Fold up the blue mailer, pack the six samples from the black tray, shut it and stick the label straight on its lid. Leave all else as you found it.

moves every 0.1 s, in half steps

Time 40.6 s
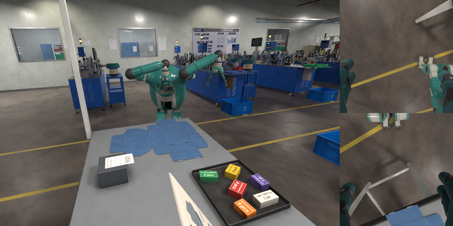C520 R490586624500600500599500488126t500425646i512574647m488574647e418545622 L595571613500600500401500512126t500575645i512426647m488426647e528547610

B500541473
B500542473
B500542474
B500541474
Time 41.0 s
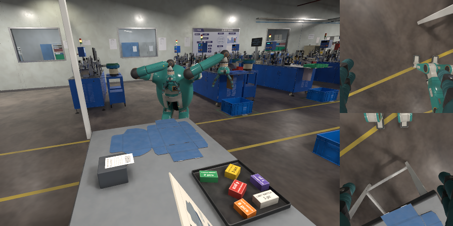C520 R502586621500600500598500479126t500425646i512574647m488574647e428545626 L605572601500600500402500521126t500575645i512426647m488426647e537547605

B500540474
B500540474
B500540475
B500540475
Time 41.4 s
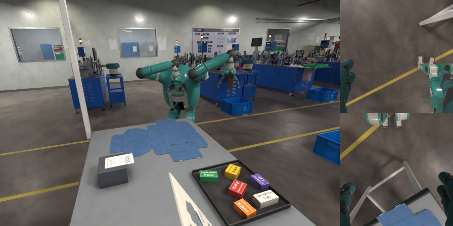C520 R512586618500600500596500472126t500425646i512574647m488574647e439545629 L613571590500600500404500528126t500575645i512426647m488426647e545547599

B500539475
B499538475
B499538476
B500537476
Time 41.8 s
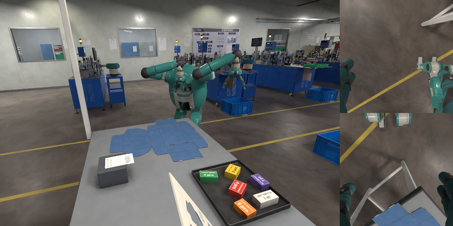C520 R521586615500600500594500465126t500425646i512574647m488574647e449545631 L620571579500600500406500535126t500575645i512426647m488426647e553547593

B500536477
B500536477
B500535478
B500534478
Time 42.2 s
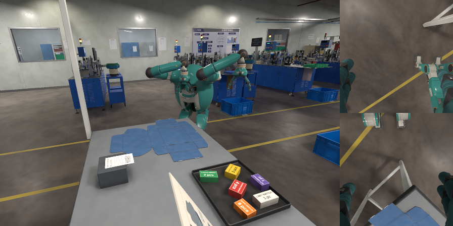C520 R529586611500600500591500459126t500425646i512574647m488574647e458545632 L625571569500600500409500542126t500575645i512426647m488426647e560547587

B500533479
B500532480
B500530481
B500529481
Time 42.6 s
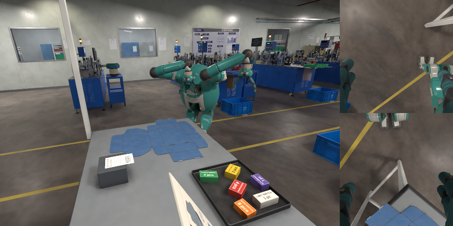C520 R536586607500600500588500453126t500425646i512574647m488574647e467545632 L630572559500600500412500547126t500575645i512426647m488426647e566547581

B499529481
B499528482
B500526484
B500524485
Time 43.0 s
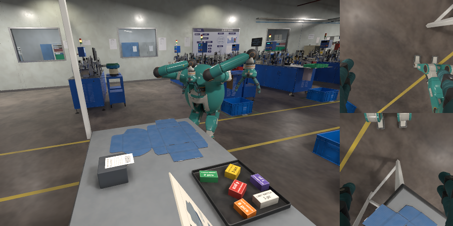C520 R542586603500600500586500449126t500425646i512574647m488574647e475545632 L633572551500600500414500551126t500575645i512426647m488426647e570547576

B500523485
B500522485
B500521487
B499519488
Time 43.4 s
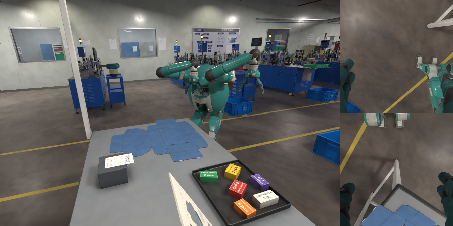C520 R547586600500600500584500445126t500425646i512574647m488574647e480545632 L635572544500600500416500555126t500575645i512426647m488426647e574547571

B499518489
B500516489
B500515490
B500513492
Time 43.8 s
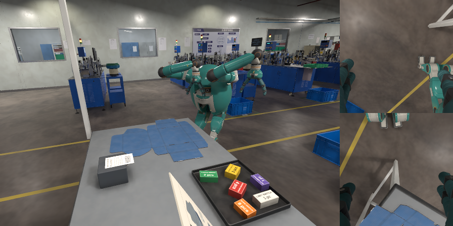C520 R550586598500600500582500442126t500425646i512574647m488574647e485545632 L636572539500600500418500558126t500575645i512426647m488426647e576547568

B500512493
B500510493
B500509494
B500507496
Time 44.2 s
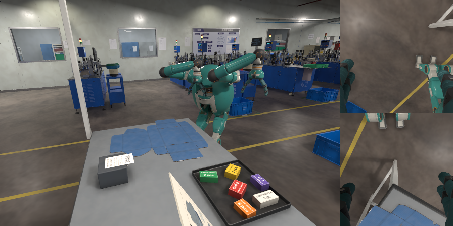C520 R552586596500600500581500441126t500425646i512574647m488574647e488545631 L637571535500600500419500559126t500575645i512426647m488426647e577547566

B500505497
B500504498
hold
B500501499
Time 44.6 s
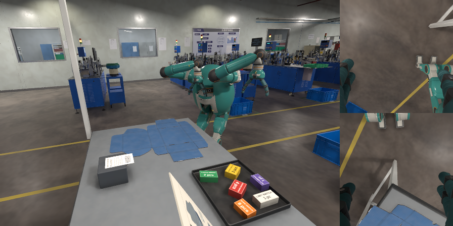C520 R552586596500600500580500441126t500425646i512574647m488574647e489545631 L638572534500600500420500560126t500575645i512426647m488426647e578547565

hold
hold
hold
R494500505499506498500
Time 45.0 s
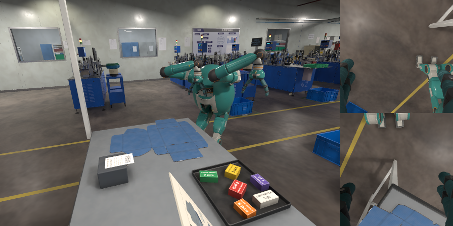C520 R552586596500600500580500440126t500425646i512574647m488574647e489545631 L637571534500600500420500560126t500575645i512426647m488426647e578547565

R483500510498514494500t500501500e477490522
R470500517497524492500t500504502i500497501m500497501
R464500522494532489500t500503500i500497500m500497500
R461502524496534488500t500507502i500494502m500494502
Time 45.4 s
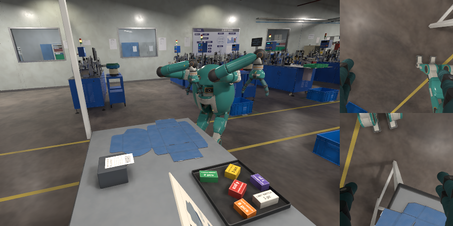C520 R546586600506600496567493426125t500428647i512571647m488571647e481545638 L637572534500600500420500560126t500575645i512426647m488426647e578546565

R458502521496534488500t500501499i500498499m500498499
R460504520496534488500t500502501i500498501m500498501
R462506519496534488500t500509502i500492502m500492502
R460506517496534488500t500501500i500500499m500500499
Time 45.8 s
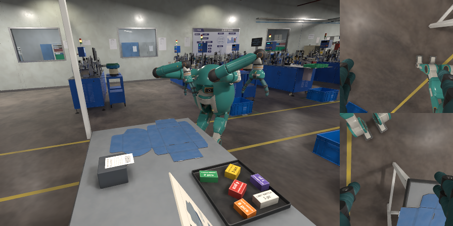C520 R538587604514599490545485412114t500435648i512566649m488566649e471548649 L637572534500600500420500560126t500575645i512426647m488426647e578546565

R460504517496534488500t500507501i500495501m500495501
R460504517496534488500t500496497i500503498m500503498
R461504514493534488500t500501500i500499500m500499500
R460506513494534489500t500509501i500492501m500492501
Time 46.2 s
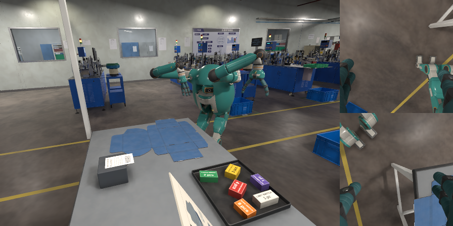C520 R529588607519596482519478404114t500435647i512565648m488565648e464550663 L637571534500600500420500560126t500575645i512426647m488426647e578546565

R462508513496534488500t500501499i500498499m500498499
R462508513496534488500t500503500i500499500m500499500
R463508510496534488500t500509500i500495501m500495501
R463508510496534488500t500498499i500501499m500501499e486498565
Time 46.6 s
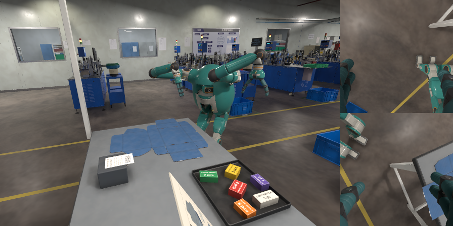C520 R521589609522594474492475404100t500443648i512560648m488560648e459552677 L637571534500600500420500560126t500575645i512426647m488426647e578546565

R462510509496534488500t500505500i500495500m500495500e489496566
R463510507494534489500t500495498i500502498m500502498
R465508506493534488500t500502500i500500499m500500499
R464508505493534488500t500511500i500494501m500494501
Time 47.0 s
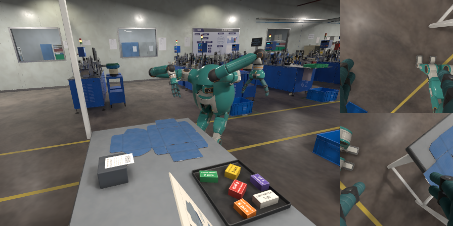C520 R513591611522591464465473410101t500442646i512560647m488560647e458551690 L637571534500600500420500560126t500575645i512426647m488426647e578547565

R464510505496534488500t500501500i500499500m500499500
R464510505496534488500t500506500i500494501m500494501
R465510503496534488500t500495499i500503499m500503499
R464510502494534489500t500503500i500498500m500498500
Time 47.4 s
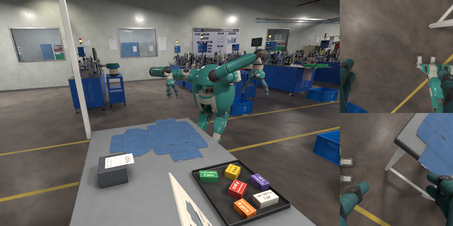C520 R506593611521588457444474421092t500447647i512556648m488556648e458550701 L637571534500600500420500560126t500575645i512426647m488426647e578546565

R466510501494534489500t500497499i500500499m500500499
R466510501496534488500t500503500i500498500m500498500
R464512499496534488500t500510499i500492500m500492500
R465512496494536489500t500501500i500500499m500500499
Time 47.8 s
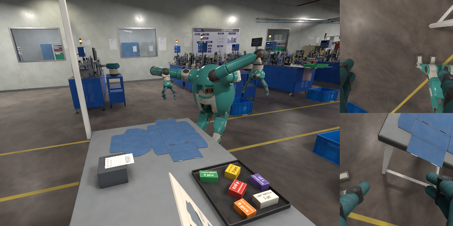C520 R497596611515584448421478442084t500451646i512552647m488552647e459549709 L637571534500600500420500560126t500575645i512426647m488426647e578547565

R468512497493534488500t500506500i500495500m500495500
R468512497493534488500t500495499i500500499m500500499
R468510497496532488500t500502500i500495500m500495500
R480506497498520494500t500495500i500501500m500501500
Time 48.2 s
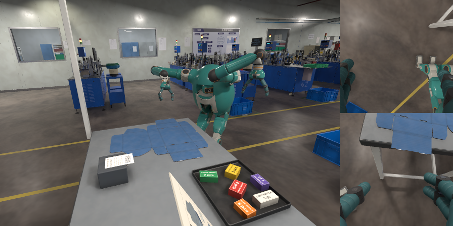C520 R490598610509581442408484463082t500450646i512550647m488550647e460548714 L637571534500600500420500560126t500575645i512426647m488426647e578547565

Rt500497500
R500500500
R500500500500500500500
R497500500499502498500t500502500
R485504496498514494500t500506500i500497500m500497500
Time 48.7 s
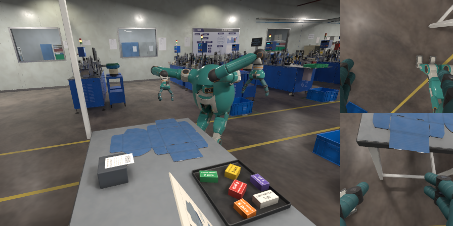C520 R490598610508581442408484465087t500447646i512552647m488552647e461548714 L637571534500600500420500560126t500575645i512426647m488426647e578547565

R472508493496524488500t500503500
R466512491495522476500t500504500
R464514492493518470500t500510500i500492500m500492500
R463514490493514468500t500499500i500499500m500499500
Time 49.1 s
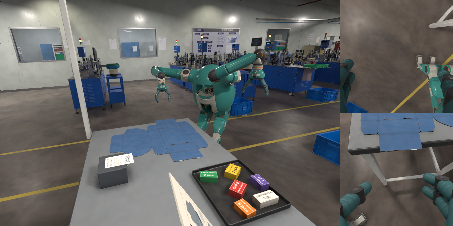C520 R483600608511577437402498480077t500453646i512548647m488548647e461548717 L637572534500600500420500560126t500575645i512426647m488426647e578547565

R464516489493514468500t500506500i500493500m500493500
R465516486492514466500t500497500i500499500m500499500
R465518486492514466500t500502500i500496500m500496500
R465518486491514467500t500511499i500490499m500490499e499512498
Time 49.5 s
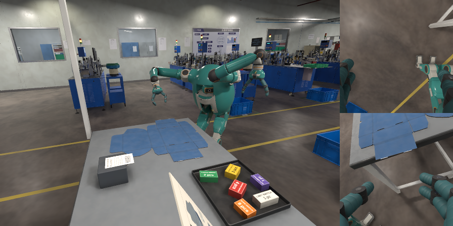C520 R476603605523569432403522490072t500455646i512544647m488544647e461551719 L637571534500600500420500560126t500575645i512426647m488426647e578547565

R464518485492514469500t500499500i500500499m500500499
R464516482493514468500t500504500i500497500m500497500
R467520482492514466500t500497500i500502500m500502500
R467522479492514466500
